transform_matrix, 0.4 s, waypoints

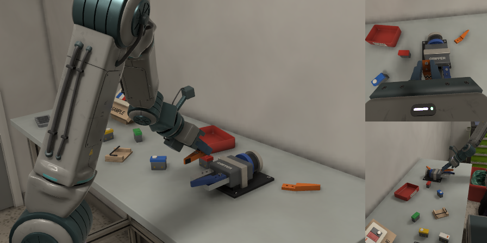R 527 105 113, 72 -4 -69, -7 -100 -1, 20. Camera -204 -649 550, 63 71 -33, 73 -68 -7
matrix: 0.686 -0.070 0.725 0.527 -0.058 -0.997 -0.041 0.105 0.726 -0.014 -0.688 0.113; gripper: 0.020

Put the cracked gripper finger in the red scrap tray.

matrix: 0.721 0.091 0.687 0.636 -0.002 -0.991 0.133 0.198 0.693 -0.097 -0.714 0.112; gripper: 0.000
